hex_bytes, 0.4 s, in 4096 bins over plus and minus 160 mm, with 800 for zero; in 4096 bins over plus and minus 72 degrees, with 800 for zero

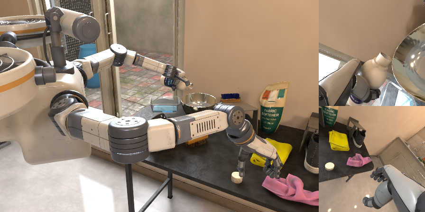R 264 515 648, 0 100 0, 98 0 19, 61, tips 15 9 124, 21 85 126, 4 85 125, -12 85 122, -28 86 109. L 90 568 1472, -12 86 50, -59 34 -73, 54, tips 16 -14 124, 21 -83 125, 4 -82 125, -12 -87 121, -27 -89 109. Camera 711, -1 43 90, 100 2 0

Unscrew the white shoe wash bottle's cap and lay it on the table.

8008008008008008005D98008008008008008008008008008008008008008008007DD7D67A28167698359A78008008008018137F3800813800800800800800800800
